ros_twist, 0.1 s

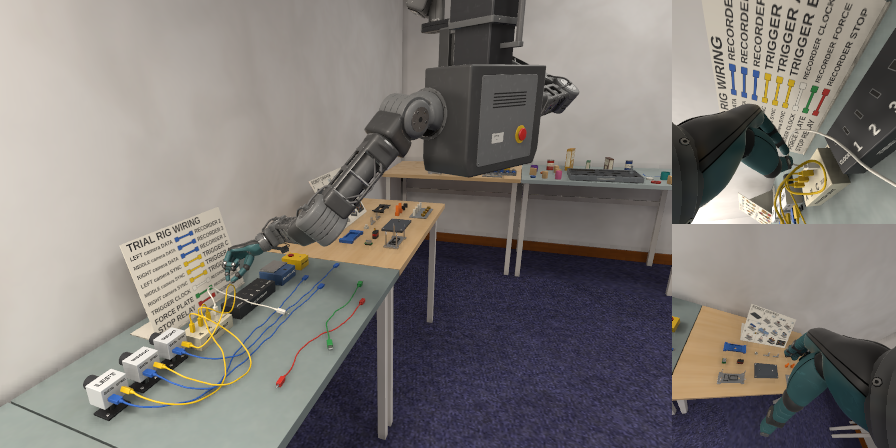R 399 -352 622, 0 0 -100, 100 0 0, 96, tips 15 -12 123, 21 106 124, 4 106 125, -13 107 122. L 458 580 137, -29 65 -70, -84 -53 -15, 0, tips 15 -39 123, 16 -57 124, 6 -44 73, -10 -40 65. Base. Camera -694 1004 681, 77 -56 -30, -60 -80 -4

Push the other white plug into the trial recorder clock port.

right_twist: {linear: {x: 0.000, y: 0.000, z: 0.000}, angular: {x: 0.00, y: 0.00, z: 0.00}}
right_gripper: {position: 0.096}
right_thumb: {thumb_x: 0.000, thumb_y: 0.000, thumb_z: 0.000}
right_index: {index_x: 0.000, index_y: 0.000, index_z: 0.000}
right_middle: {middle_x: 0.000, middle_y: 0.000, middle_z: 0.000}
right_ring: {ring_x: 0.000, ring_y: 0.000, ring_z: 0.000}
left_twist: {linear: {x: 0.002, y: -0.008, z: 0.003}, angular: {x: 0.00, y: 0.00, z: 0.00}}
left_gripper: {position: 0.007}
left_thumb: {thumb_x: 0.000, thumb_y: 0.000, thumb_z: 0.000}
left_index: {index_x: 0.000, index_y: 0.000, index_z: 0.000}
left_middle: {middle_x: 0.000, middle_y: 0.000, middle_z: 0.000}
left_ring: {ring_x: 0.000, ring_y: 0.000, ring_z: 0.000}
cmd_vel: {linear: {x: 0.000, y: 0.000}, angular: {z: 0.00}}
